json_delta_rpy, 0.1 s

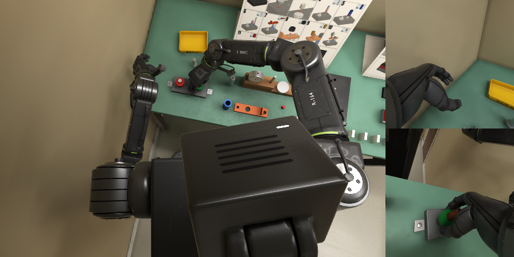R 435 26 52, 0 -2 -100, -59 81 -2, 36, tips 11 15 105, 21 63 106, 6 64 106, -9 36 47, -18 35 43. L 493 201 145, 44 -38 -82, -66 -75 0, 44, tips 13 -11 104, 20 -68 105, 5 -67 105, -8 -34 55, -18 -33 51. Base. Camera 119 62 1004, 15 0 -99, -2 -100 0

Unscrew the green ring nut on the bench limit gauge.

{"right": {"position": {"x": -0.1, "y": 0.6, "z": -0.3}, "rotation": {"roll": 0.2, "pitch": -0.1, "yaw": -8.3}, "grip": 0.49, "middle": {"middle_x": 0.0, "middle_y": -1.2, "middle_z": 0.1}}, "left": {"position": {"x": -0.2, "y": -0.5, "z": 0.2}, "grip": 0.55}}
